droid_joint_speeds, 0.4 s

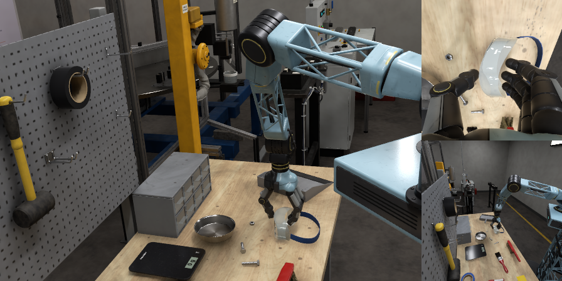R joints -24 75 -28 94 66 30 90, 711 26 973, 0 0 -100, -74 -68 0, 47, tips 0 -39 176, 30 36 178, 0 31 178, -30 37 178. Torso joints 905. Camera -595 848 1883, 85 -37 -37, -43 -90 -8

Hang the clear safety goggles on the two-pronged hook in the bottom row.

[0.00, 0.00, 0.00, 0.00, 0.00, 0.00, 0.00, 0.74, 0.000, 0.000, 0.000, 0.000, 0.003, 0.003, 0.000, -0.015, 0.000, 0.000, 0.003, 0.003, 0.000]
